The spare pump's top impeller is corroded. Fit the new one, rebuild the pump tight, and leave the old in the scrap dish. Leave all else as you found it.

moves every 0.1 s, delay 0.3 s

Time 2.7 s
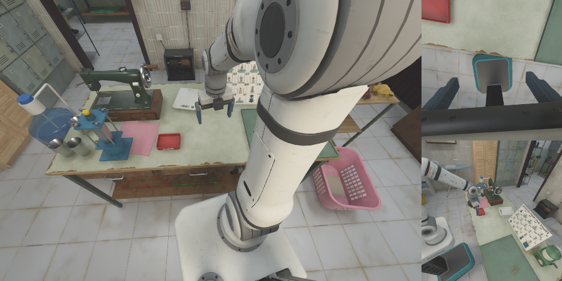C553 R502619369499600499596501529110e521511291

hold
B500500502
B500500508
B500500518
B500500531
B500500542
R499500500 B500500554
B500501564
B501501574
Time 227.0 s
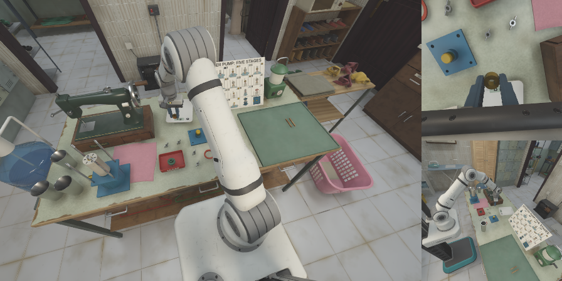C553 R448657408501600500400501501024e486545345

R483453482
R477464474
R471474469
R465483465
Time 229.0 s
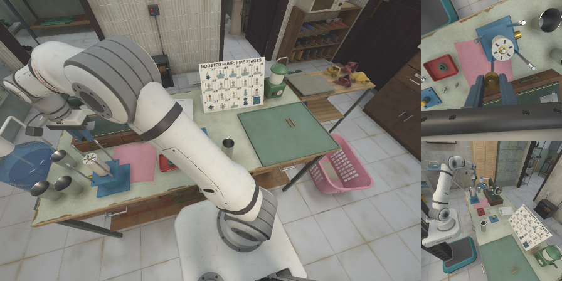C553 R381622340501600501400501500024e464535307

R499519497
R501519500
R500516501
R500512501
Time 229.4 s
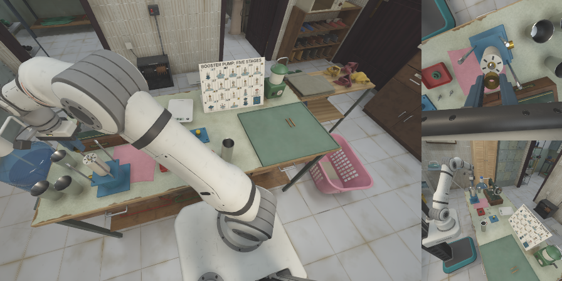C553 R375627334501600500400501501024e459539304

R500509500
R501506500
R500505500
R500505500
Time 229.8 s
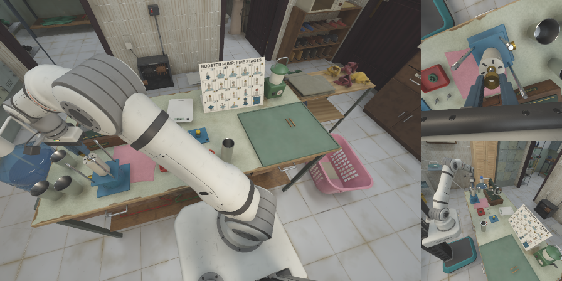C553 R376634334501600500400501500024e457540305

R500504500
R500502500
hold
hold
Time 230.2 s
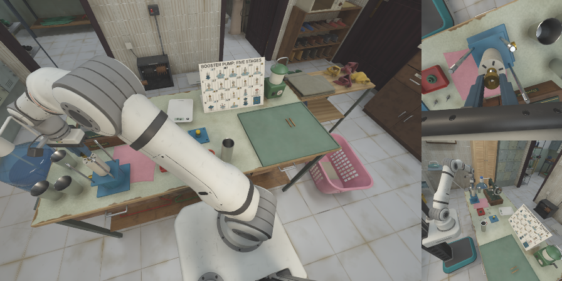C553 R376636334501600500400501500024e457541305

R500501500
R500503500
R500504500
R500505499
R501505499
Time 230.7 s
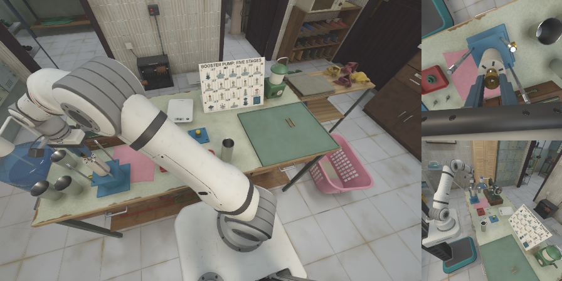C553 R375637335501600500400501500024e456542305

R500505499
R500503500
hold
hold
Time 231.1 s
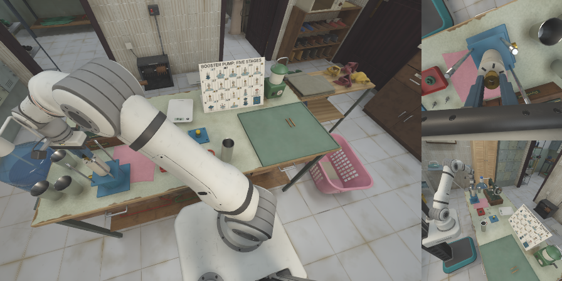C553 R376639334501600500400501500024e456542306

hold
R500501500
R500503499
R500504499
R500504500500503500500
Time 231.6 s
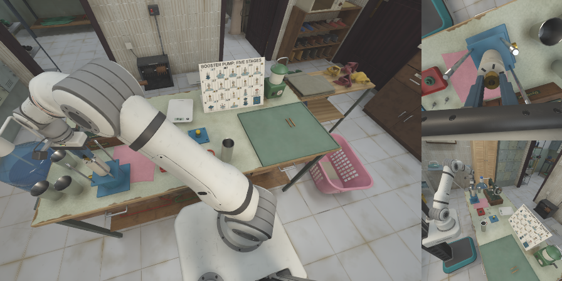C553 R375640334501600500400501500024e455542306

R500503500500522500500
R500501500500543500500
R500500500500553500500
R500500500500555500500
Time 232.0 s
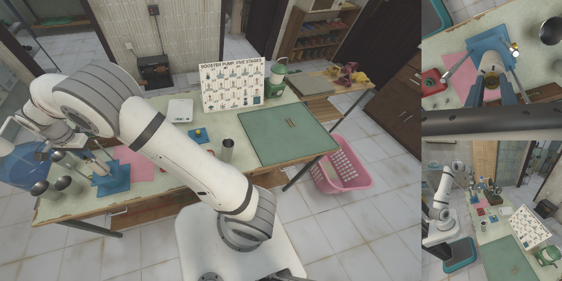C553 R375642334501600500400501505024e455543306

R500500500500556500500
R500500500500556500500
R500500500500555500500
R500500500500555500500
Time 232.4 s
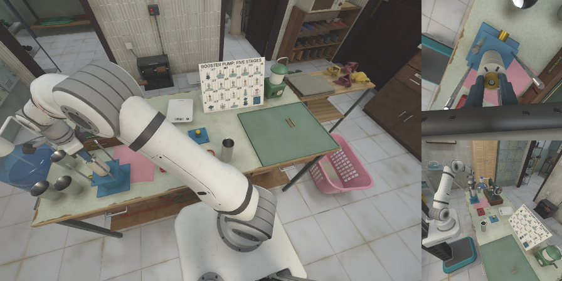C553 R375642335501600499432501573024e455543306

R500500500500556500500
R500500500500556500500
R500500500500556500500
R500500500500555500500
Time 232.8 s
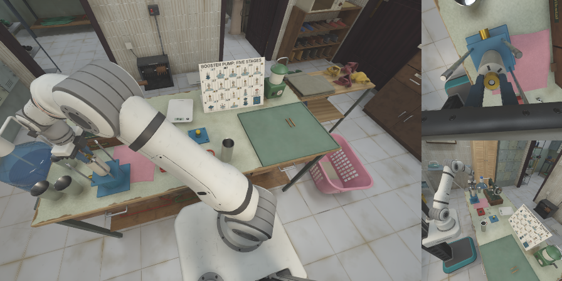C553 R375642337500600499506501600024e455543306

R500500500500555500500
R500500500500556500500
R500500500500556500500
R500500501500555500500
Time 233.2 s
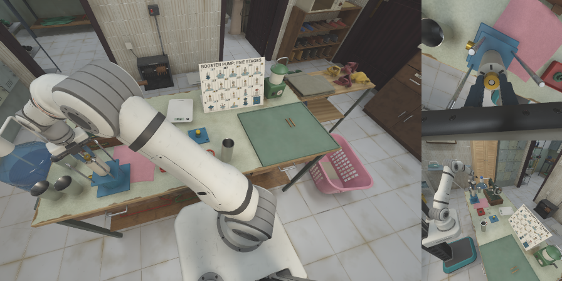C553 R377642337499600499576501564024e455543306

R500500500500555500500
R500500500500556500500
R500500500500556500500
R500500500500555500500
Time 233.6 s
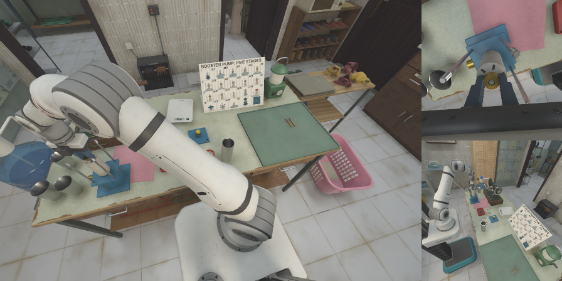C553 R378642337499600500599501489024e455543306

R500499500500555500500
R500499500500556500500
R500499500500556500500
R500499500500552501500
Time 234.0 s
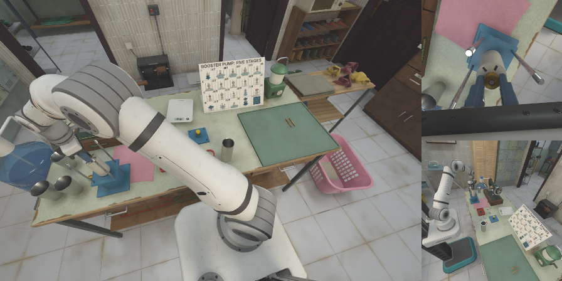C553 R378642335499600501552501415024e455543306

R500499500500533501500
R500499500500513500515
R500499500500502500512
hold
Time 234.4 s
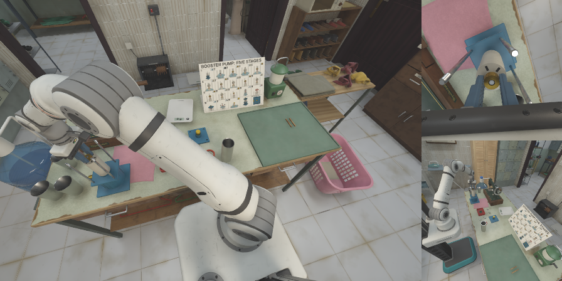C553 R378642334500600501489501401024e455543306

R501500500
R500500500500499500500
R500501500500492500500
R500501500500482500500
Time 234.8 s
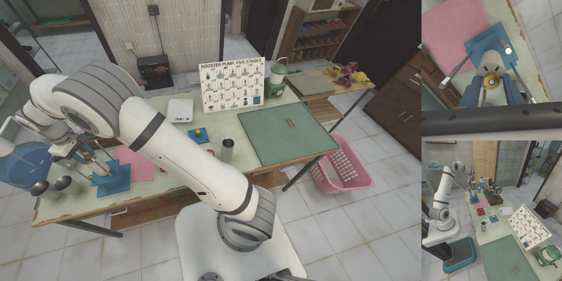C553 R378642334500600501484501401036e455543306

R501500500500467500500
R501500500500453500500
R500499500500446500500
R500499500500444500500
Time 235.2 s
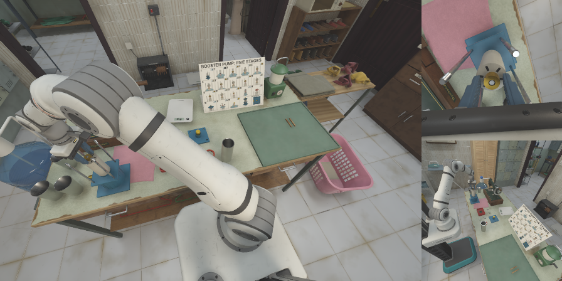C553 R378642335499600501503501400036e455543306

R500500500500444500500
R500501500500444500500
R500500500500444500500
R500500500500444500500
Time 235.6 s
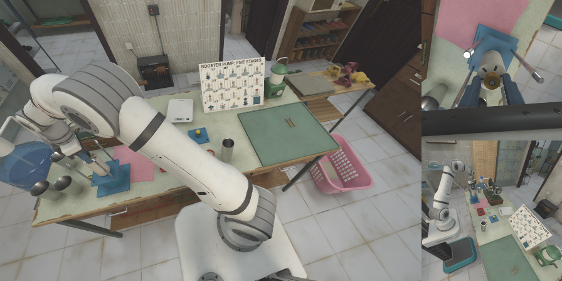C553 R378642336499600501572501431036e455543306

R500500500500444500500
R500500500500444500500
R500500500500444500500
R500500500500444500500
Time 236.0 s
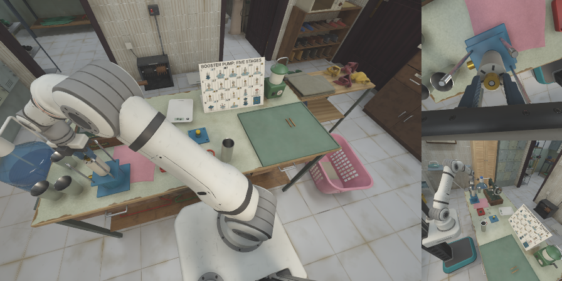C553 R378642337499600500600501506036e455543306

R500500500500444500500
R500500500500444500500
R500499500500444500500
R500499500501444500500
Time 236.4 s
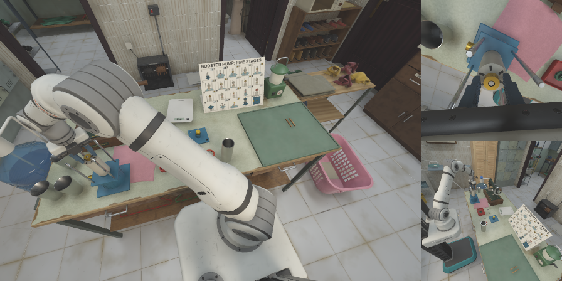C553 R376642337499600499564501577036e455543306

R501500500501445500500
R501500499500445500500
R500500500500444500500
R500500500500444500500
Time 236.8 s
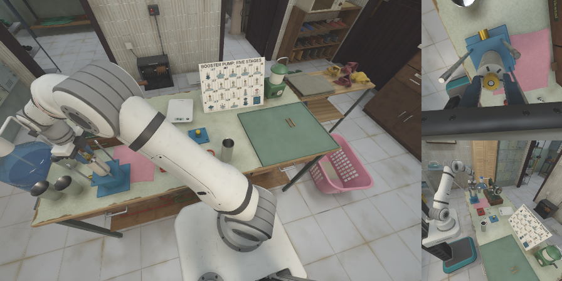C553 R375642337500600499488501599036e455543306

R500500500500444500500
R500499500500444500500
R500499500501444500500
R500500500501444500500
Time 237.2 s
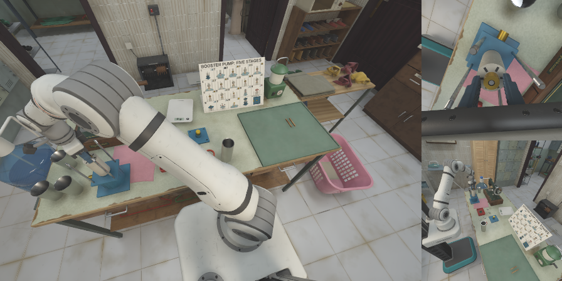C553 R375642335501600499419501559036e455543306

R500500499500444500500
R500500500500444500500
R500500500500444500500
R500500500500448500500
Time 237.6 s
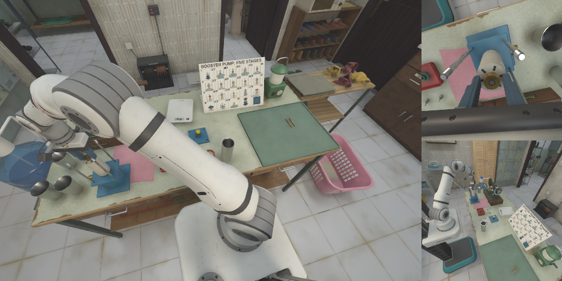C553 R376642334501600501402501482036e455543306

R500500499500467500500
hold
R500500500500498500500
hold
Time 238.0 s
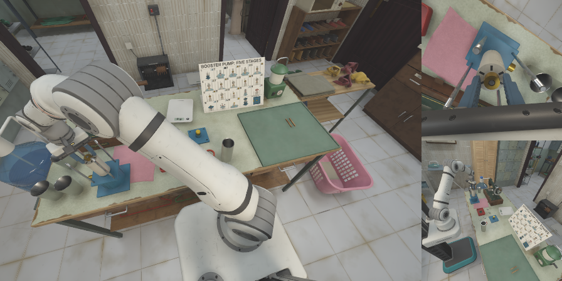C553 R377642334500600501442501419036e455543306

hold
R500500500500500500464
hold
hold
hold
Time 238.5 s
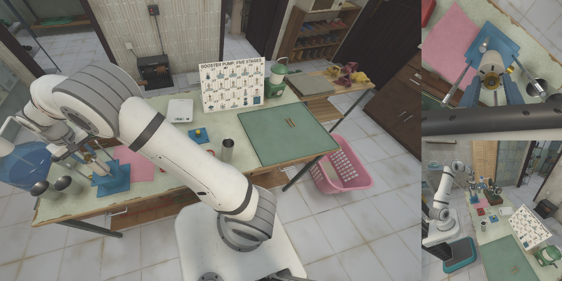C553 R377642334500600501446501416036e455543306

R501500500500504500500
R500499500500522500500
R500499500500542500500
R500499500500551500500
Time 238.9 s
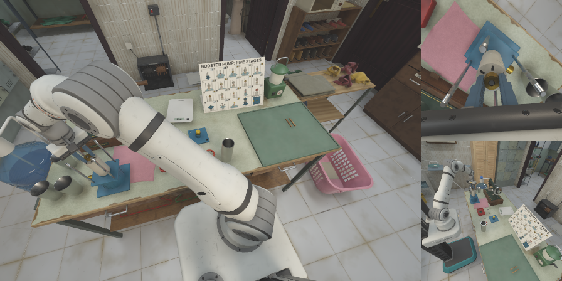C553 R377642334500600501446501416023e455543306

R501499500500553500500
R500499500500554500500
R500499500500554500500
R500499500500553500500
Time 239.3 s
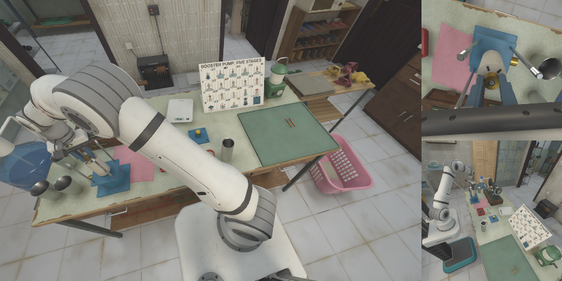C553 R376642334501600501412501452022e455543306

R500499500500553500500
R500499500500553500500
R500499500500554500500
R500499500500554500500
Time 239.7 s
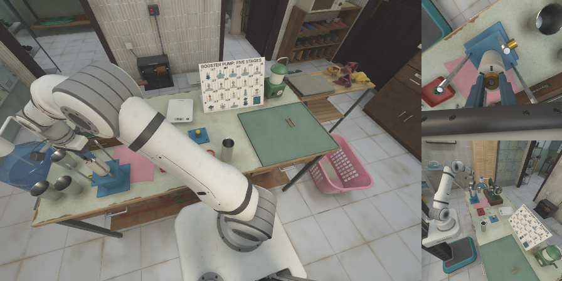C553 R375642335501600500404501528022e455543306

R500499500500553500500
R500499500500553500500
R500499500500554500500
R500499500500554500500
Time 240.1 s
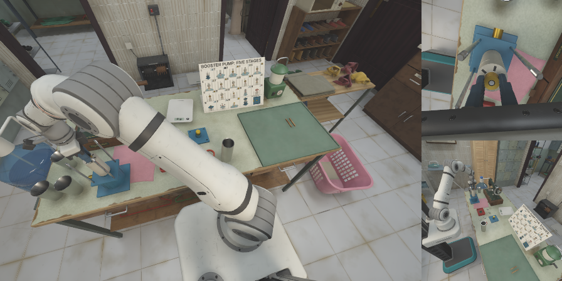C553 R375642336501600499452501588022e455543306

R500499500500553500500
R500499500500553500500
R500499501500554500500
R500499501500554500500
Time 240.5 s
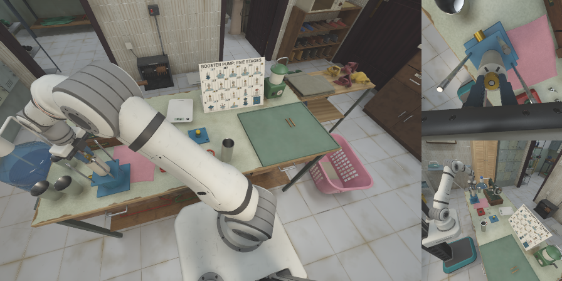C553 R376642337500600499528501596022e455543306

R500499501500553500500
R500498501500553500500
R500498501500554500500
R500498501500554500500
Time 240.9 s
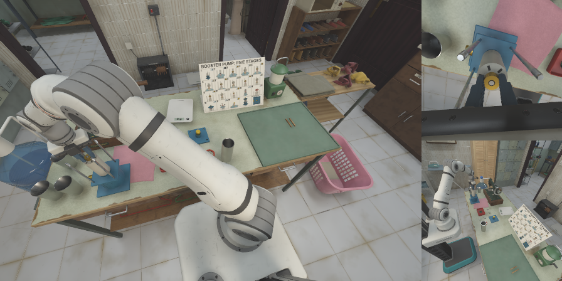C553 R377643337499600499587501549022e455543306

R500498501500553500500
R501498501500553500500
R501498501500554500500
R501498501500554500500
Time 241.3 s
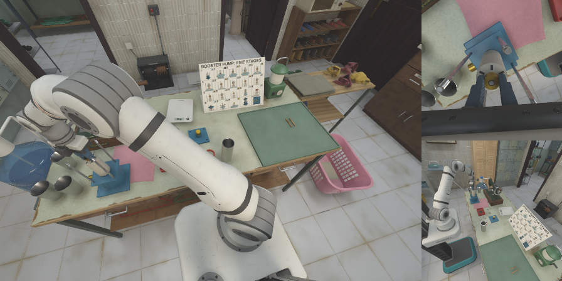C553 R378643336499600500596501473022e455543306

R501498501500553500500
R501498501500553500500
R501498501500550500500
R501498501500532500500
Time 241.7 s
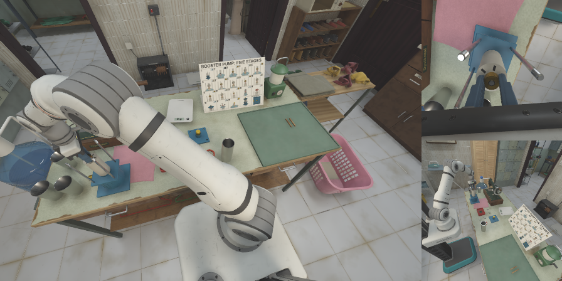C553 R378643335499600501549501413022e455543306

R501498501500512500514
R501498501500502500500
hold
hold
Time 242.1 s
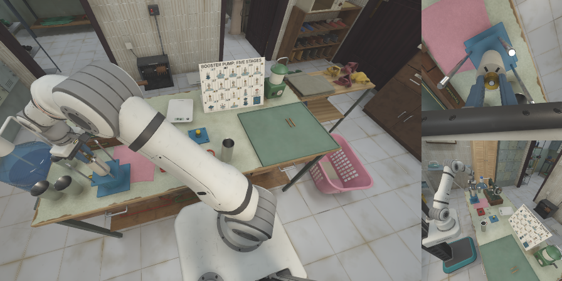C553 R378643334500600501486501401022e455543306

hold
hold
R500500499500499500500
R500501500500492500500
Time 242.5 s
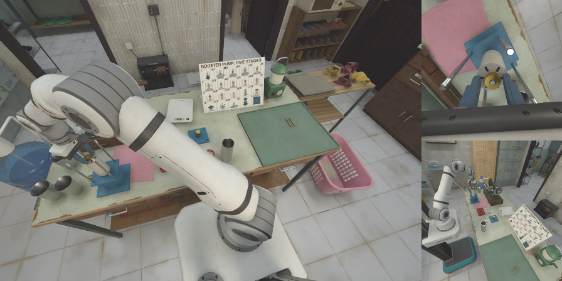C553 R378642335499600501484501401036e455543306

R500501500500482500500
R500501500500467500500
R500500500500453500500
R500500500500446500500
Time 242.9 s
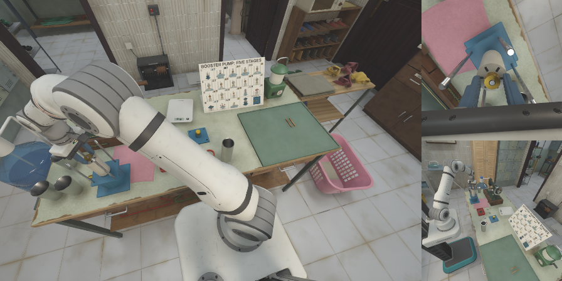C553 R378642334499600501489501401036e455543306

R500499500500444500500
R500499499500444500500
R500499499500444500500
R500500499500444500500
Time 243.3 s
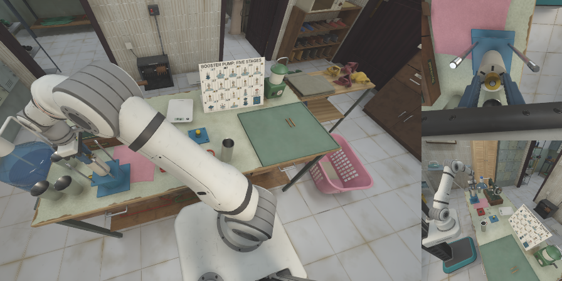C553 R378643336499600501548501412036e455543306

R501500500500444500500
R501500500500444500500
R500499500500444500500
R500499500500444500500
